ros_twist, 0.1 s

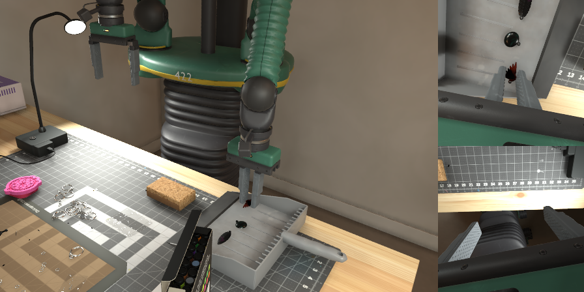R 359 -128 241, 0 0 -100, 0 -100 0, 110. L 477 316 43, 0 0 -100, -18 -98 0, 20. Base. Camera 1171 511 550, -83 -33 -46, -39 92 4

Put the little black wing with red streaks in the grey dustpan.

right_twist: {linear: {x: 0.000, y: 0.000, z: 0.000}, angular: {x: 0.00, y: 0.00, z: 0.00}}
right_gripper: {position: 0.110}
left_twist: {linear: {x: 0.004, y: 0.007, z: -0.046}, angular: {x: 0.00, y: 0.00, z: 0.00}}
left_gripper: {position: 0.017}
cmd_vel: {linear: {x: 0.000, y: 0.000}, angular: {z: 0.00}}
